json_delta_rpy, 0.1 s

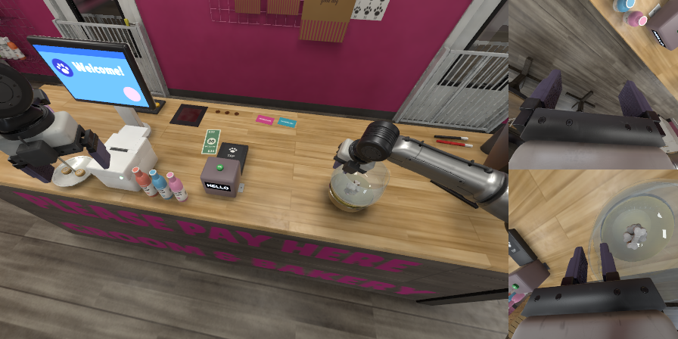R 518 -419 162, 33 -3 -94, -68 -70 -21, 24. L 581 230 357, 0 0 -100, 0 -100 0, 94. Camera 230 -24 679, 56 -19 -80, -32 -95 0

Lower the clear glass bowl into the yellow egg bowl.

{"right": {"position": {"x": -5.8, "y": 3.7, "z": 15.8}, "rotation": {"roll": -0.2, "pitch": 0.3, "yaw": 0.5}, "grip": 0.29}}
